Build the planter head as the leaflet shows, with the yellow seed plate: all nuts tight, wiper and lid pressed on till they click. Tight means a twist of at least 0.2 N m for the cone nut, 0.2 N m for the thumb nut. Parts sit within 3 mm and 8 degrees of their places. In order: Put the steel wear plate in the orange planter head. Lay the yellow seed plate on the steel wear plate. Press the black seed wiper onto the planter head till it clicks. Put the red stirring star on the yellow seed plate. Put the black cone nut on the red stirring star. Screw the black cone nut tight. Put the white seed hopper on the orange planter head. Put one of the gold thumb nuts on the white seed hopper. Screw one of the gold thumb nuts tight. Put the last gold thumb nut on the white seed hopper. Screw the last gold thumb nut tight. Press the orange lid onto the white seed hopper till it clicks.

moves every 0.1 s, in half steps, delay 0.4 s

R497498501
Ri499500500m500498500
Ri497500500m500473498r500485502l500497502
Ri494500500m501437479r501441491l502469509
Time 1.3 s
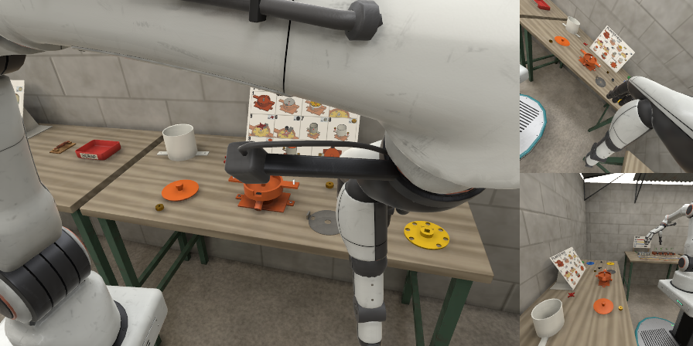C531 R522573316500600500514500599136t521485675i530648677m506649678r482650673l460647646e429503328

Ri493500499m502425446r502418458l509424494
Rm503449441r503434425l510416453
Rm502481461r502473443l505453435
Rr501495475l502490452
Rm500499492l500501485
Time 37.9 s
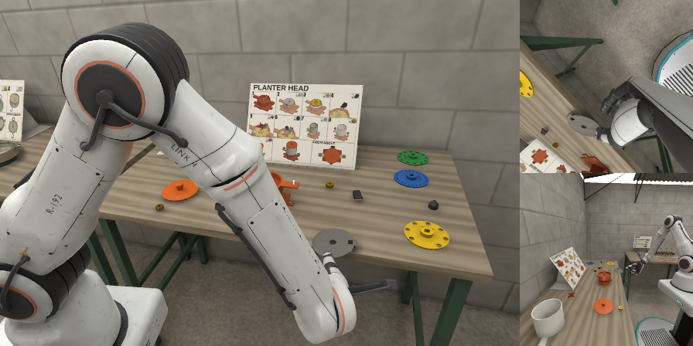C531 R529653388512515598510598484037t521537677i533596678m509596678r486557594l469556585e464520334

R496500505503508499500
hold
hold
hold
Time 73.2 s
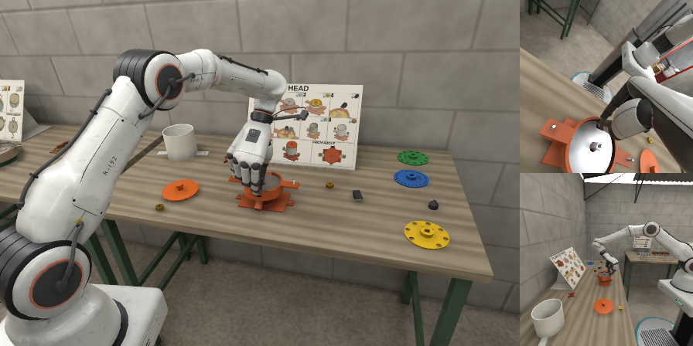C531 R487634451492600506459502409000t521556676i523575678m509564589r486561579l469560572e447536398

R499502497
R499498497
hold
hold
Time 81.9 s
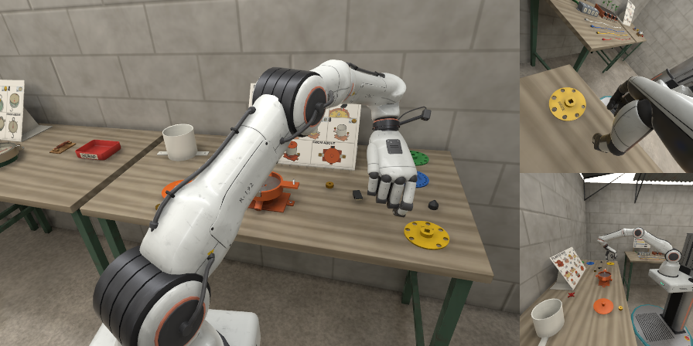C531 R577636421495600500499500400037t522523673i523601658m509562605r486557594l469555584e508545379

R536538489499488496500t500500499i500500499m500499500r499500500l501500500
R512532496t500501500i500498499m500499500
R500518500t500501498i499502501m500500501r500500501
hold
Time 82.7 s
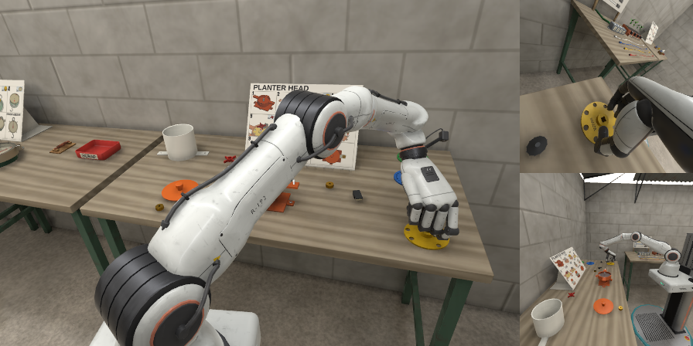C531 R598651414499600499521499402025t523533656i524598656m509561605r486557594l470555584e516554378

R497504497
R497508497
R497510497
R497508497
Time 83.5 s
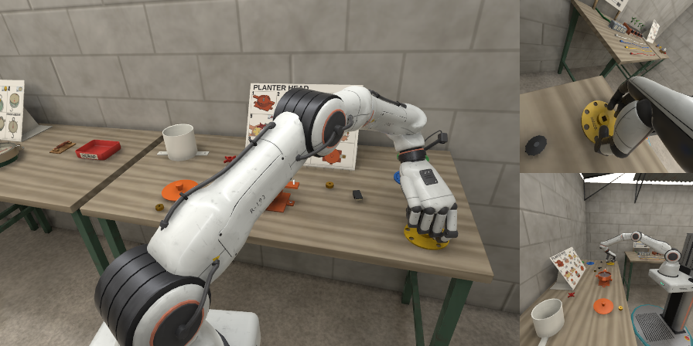C531 R597652414500600500521500402025t523534655i523599656m509562606r486557594l470555584e515553378

R499504497
R499502497
R498502499
R498498499
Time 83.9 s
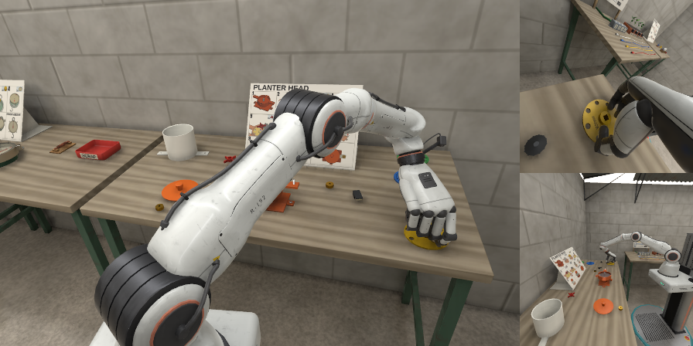C531 R597654414501600500521500402025t523534655i523599656m509562606r486557594l470555584e515554378

hold
hold
hold
hold
Ri500501500
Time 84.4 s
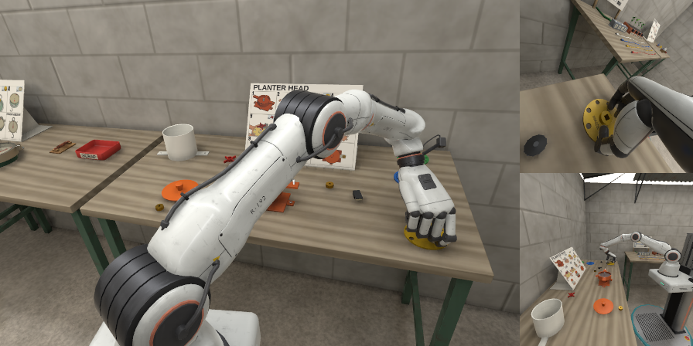C531 R597655414501600500521500402025t523534655i523599656m509562606r486557594l470555584e516554378

hold
R498496499
R498494499t501503500i500499501
Rt501506500i500496500
Ri500495500
Ri501495500
Ri500495500
Rt500501500i500495500
Rt501502500i501495500
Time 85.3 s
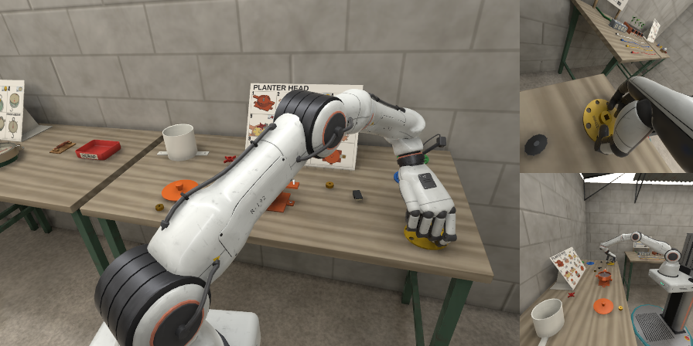C531 R597655414501600500521500402022t524537655i524598657m509562606r486557594l470555584e515554378

Rt501503500i501495500
Rt500501499i500497499m500500499r500500499
Rt500508496i501491495m500500496r500501497l500501497
Rt501515493i503485492m500499495r500500496l501500496
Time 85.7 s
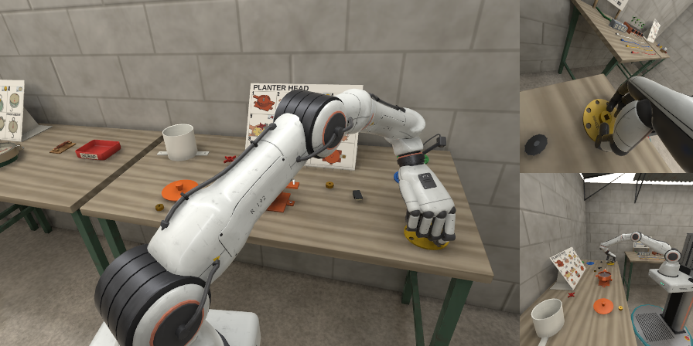C531 R597655414501600500521500402016t524540655i524593657m509562606r486557594l470555584e515554378

Rt502517493i503484492m500500495r500500496l501501496
Rt502518494i503483493m500500495r500500496l501501496
Rm500500496r500500496
Rm500500496r500501496l500501497
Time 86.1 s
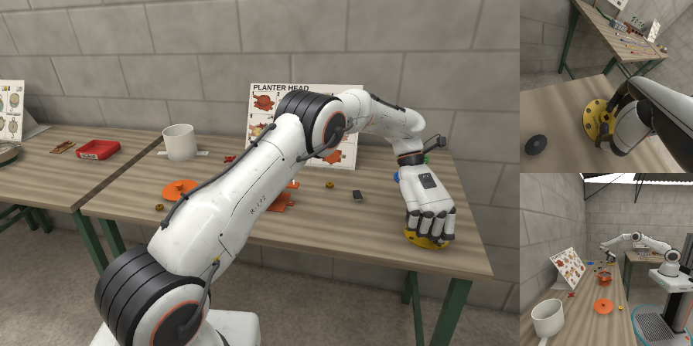C531 R597655414501600500521500402013t524541654i525589656m509562604r486557593l470556583e515554378

Rt502518493i503483492m500500496r500501496l500501497
Rm500500496r500501496l500501497
Rm500501496r499501496l500501497
hold
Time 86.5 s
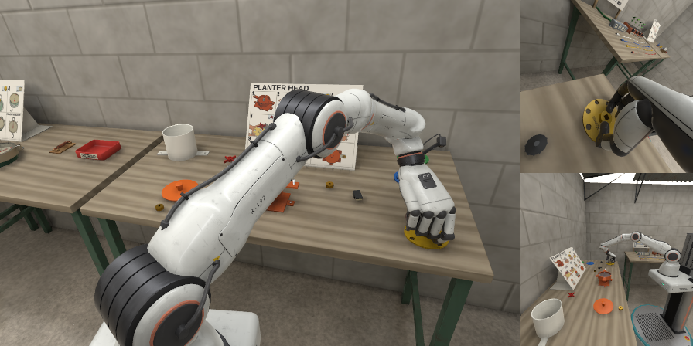C531 R597655414501600500521500402011t524543654i525589656m509561597r486557587l470557578e515554378

R497494497m500502498r499502498l500501498
R496474499
R496452501500496500500
R482452509500484500500m500501499r500502499
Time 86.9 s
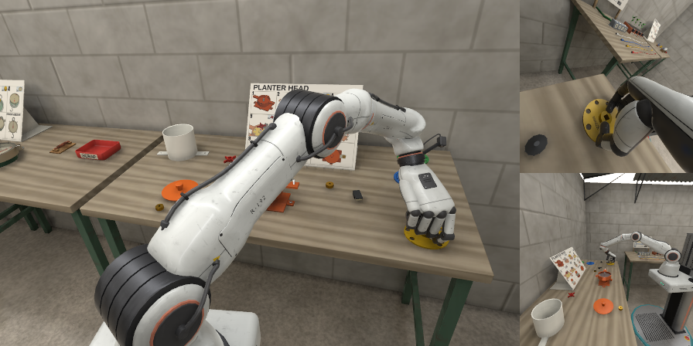C531 R597655414501600501521500402011t524543654i525589656m509562592r486558582l469558574e515554378

R466466513500470500500
R455478518498464499500
R454480518498462499500
R455482518500462500500
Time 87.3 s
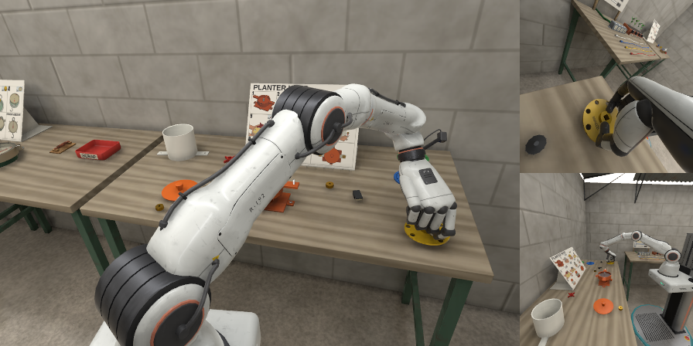C531 R597650415501600501522501402012t524543654i525588656m509564590r485560580l469559572e514551377

R455482518500462500500
R456482516500464500500
R455482518500462500500
R455482518500462500500
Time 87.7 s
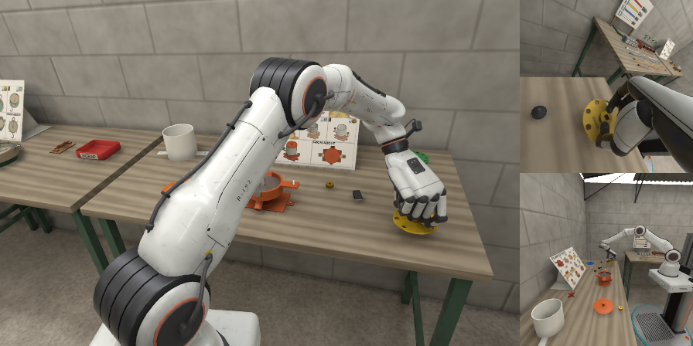C531 R590645418500600500542500409013t524543654i525588656m509564589r486561580l469559572e506538375

R455484518500464500500
R456484516502464501500
R458482517502462501500
R458482517500462500500
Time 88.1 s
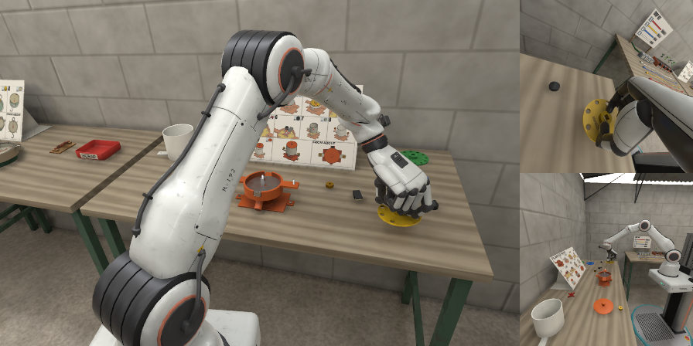C531 R580641423500600500569500428013t524543654i525588656m509564589r486561580l469559572e497528372

R457482519500462500500
R458484517502464501500
R457482519502464501500
R455482518502462501500
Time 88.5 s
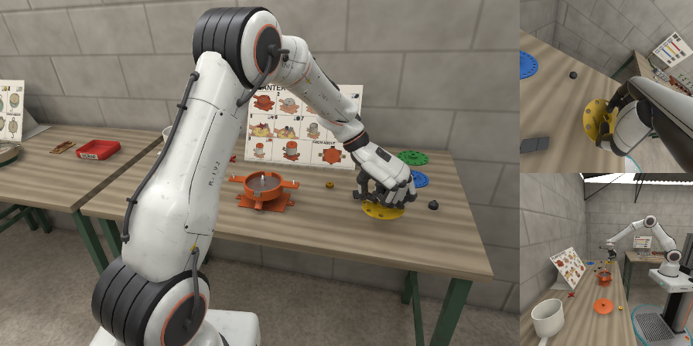C531 R571638427500600500587500451013t524543654i525588656m509564589r486561580l469559572e489520367

R456482516500462500500
R458484517500462500500
R459484520502464501500
R457484519501462503500
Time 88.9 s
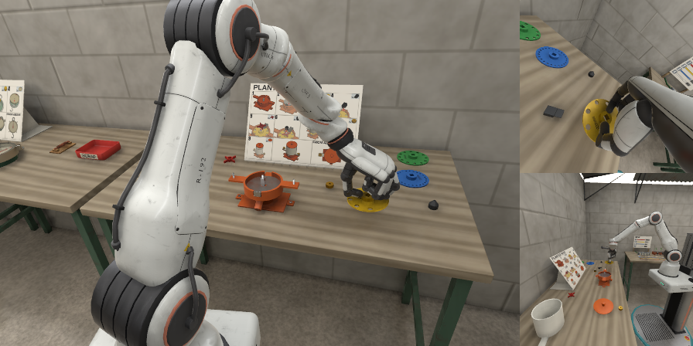C531 R562635432500600500597500477013t524543654i525588656m509564589r486561580l469559572e482514362

R456484516501462503500
R458484517502462501500
R458484517502464501500
R458482517501462503500t503518492
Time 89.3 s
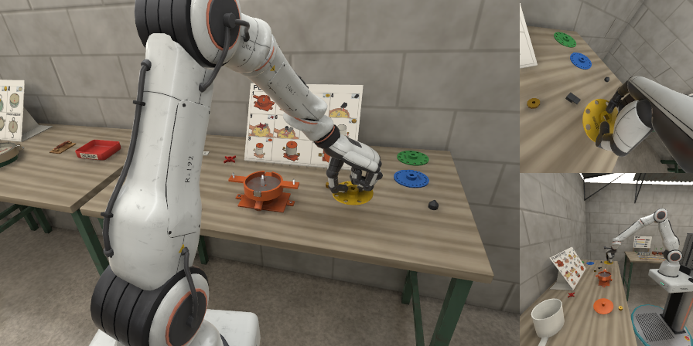C531 R553632436501600500600499506013t524543654i525588656m509564589r486561580l469559572e477509356

R458482517501462503500
R460484518502462501500
R458484517502462501500
R458484517501464503500
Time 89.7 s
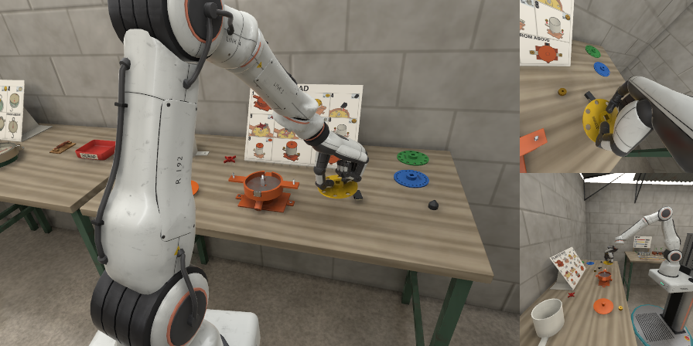C531 R543629441501600500594499534013t524543654i525588656m509564589r486561580l469559572e473506350

R460484518501464503500
R460488518501462503500
R459488520501462503500
R460490518501466503500
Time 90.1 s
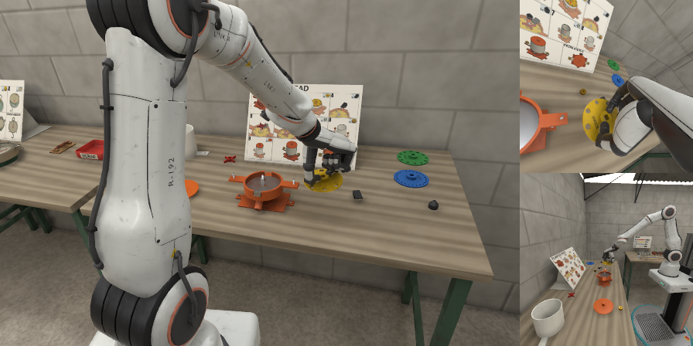C531 R534626445501600500580499560013t524543654i525588656m509564589r486561580l469559572e470504345

R462492518501468503500
R462496516501466503500
R462498518501466503500
R459498520501466503500
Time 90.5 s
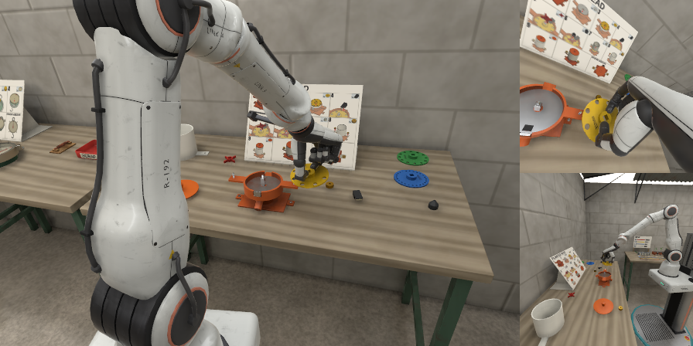C531 R526624449501600500563500578013t525543655i525588656m509564589r486561580l469559572e468503343

R457498519501464504500
R457496519501462504500
R457496521501462503500
R457498519501462503500
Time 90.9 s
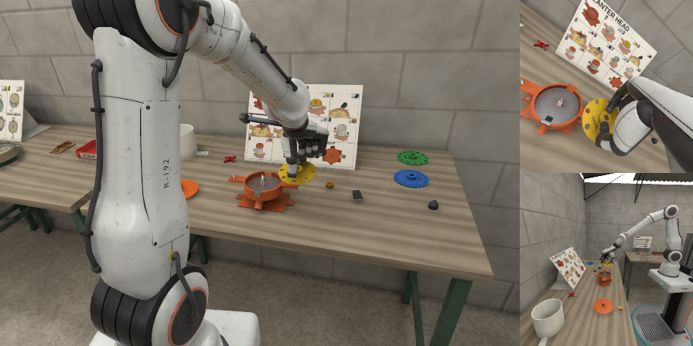C531 R518622453501600500541500591013t525543655i525588656m509564589r486561580l469559572e468503343

R457498519501462504500
R457496521501462504500
R455498520501462503500
R457502519501462503500
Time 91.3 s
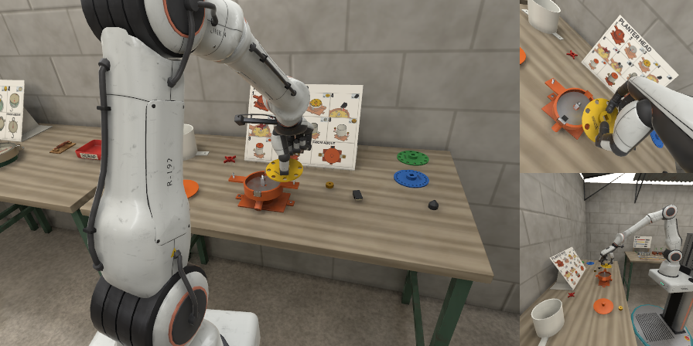C531 R508622458501600500510500599013t525543655i525588656m509564589r486561580l469559572e469504346

R460506518501464504500
R467516514501472504500
R483528507501484503500
R495530502
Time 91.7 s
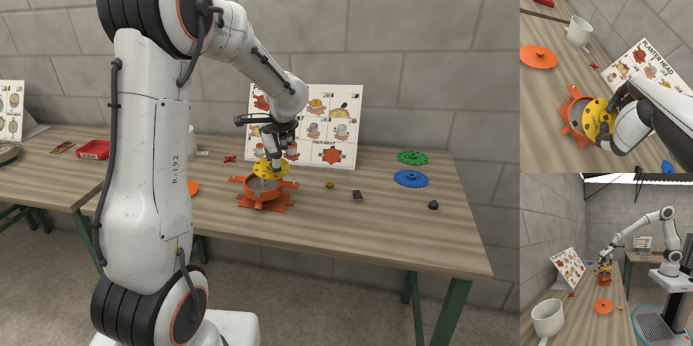C531 R499622462501600499481501598013t525543655i525588656m509564589r486561580l469559572e471506350

R498518499
hold
hold
hold
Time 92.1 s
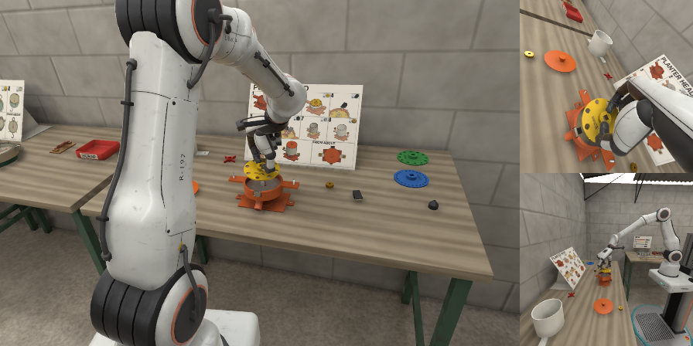C531 R493626466501600500461501592013t525543655i525588656m509564589r486561580l469559572e473509356

R501498498496500501500
R500498500490502499500
R500498500489502496500
R500496500489502496500
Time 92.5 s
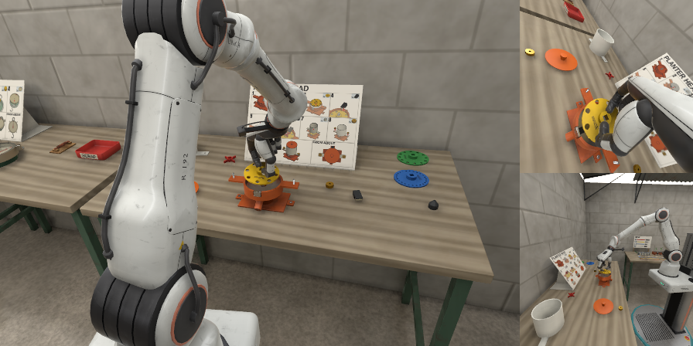C531 R492629466500600500461500592013t525543655i525588656m509564589r486561580l469559572e473509358

R502496501489502496500
R502496501491502497500
hold
hold
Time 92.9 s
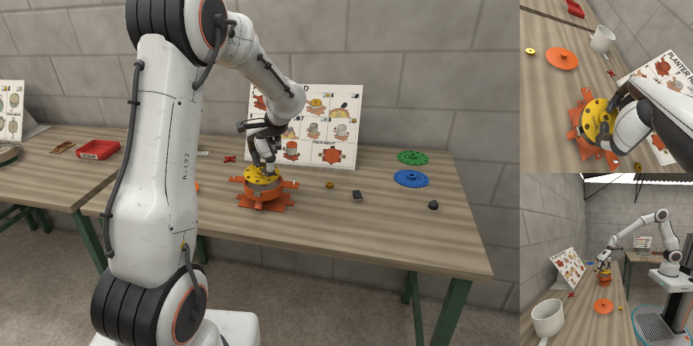C531 R493629466501600494462506592013t525543655i525588656m509564589r486561580l469559572e473510359

R501498498
hold
hold
hold
